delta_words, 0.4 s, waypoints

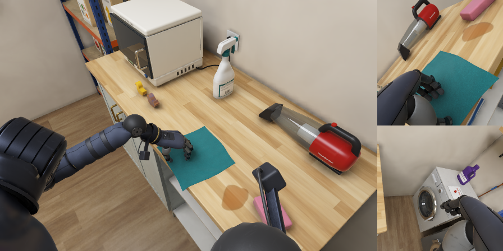R 144 399 40, 0 100 0, 99 0 -15, 96, tips 15 -12 123, 21 106 124, 4 106 125, -13 107 122, -28 104 102. L -74 727 527, 8 100 3, -98 8 -16, 42, tips 15 -17 125, 21 -75 125, 4 -74 125, -12 -75 122, -27 -77 109. Camera 1651, -4 73 69, 100 5 0

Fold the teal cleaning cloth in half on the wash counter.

R near 1 tipaway 0 L right 2 up 18 near 34 tipaway 6 ccw 3 tipright 15 close 1t500498500i500500500m500500500r500500500l500500500
